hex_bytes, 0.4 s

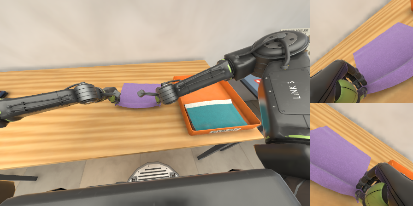R 18 467 372, -8 100 4, 0 -4 100, 0, tips 16 42 122, 20 57 125, 4 56 124, -12 53 122, -28 55 109. L -218 466 373, 8 100 5, -2 5 -100, 1, tips 16 -43 122, 21 -59 125, 4 -58 125, -12 -54 121, -27 -56 109. Base. Head -5 52. Camera 526, 0 79 62, 100 0 0

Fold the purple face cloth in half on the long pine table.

8128FC6FD7D67F87FAFFF80280F7FA8047EE8058097E98058008008007FF7F48008226F86F78477EC806FFF8008008008018187FB80080080080080C8007FE80C800800800800800800
